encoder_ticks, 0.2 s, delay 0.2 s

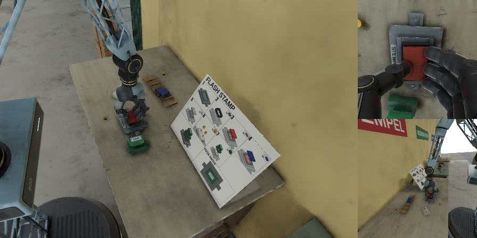R joints -39 38 -3 125 10 18 16, 473 312 858, -2 1 -100, 98 20 -2, 19, tips 0 -23 175, 30 20 177, 0 20 177, -30 20 178. Torso joints 555. Base. Camera 423 -394 1616, 24 62 -75, 96 -28 8
1604,2481,2013,3465,2157,2257,2233,19,0,-23,175,30,20,177,0,20,177,-30,20,178,555,0,0,2048

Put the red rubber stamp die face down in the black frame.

1583,2483,1999,3471,2153,2242,2246,5,0,-12,172,30,16,177,0,16,177,-30,17,176,555,0,0,2048
